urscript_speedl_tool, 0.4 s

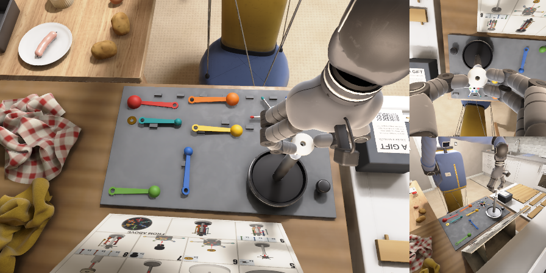R 145 449 172, 0 100 0, -100 0 6, 27, tips 0 -27 159, 15 23 161, -15 21 160. Base. Camera 1555, -5 92 38, 100 5 0

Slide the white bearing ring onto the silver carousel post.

speedl(in_tool([0.001, 0.001, 0.024, 0.00, 0.00, 0.00]), a=5)
rq_move(235)
set_thumb([0.000, 0.000, 0.000])
set_index([0.000, 0.000, 0.000])
set_middle([0.000, 0.000, 0.000])
set_base([0.000, 0.000, 0.000])
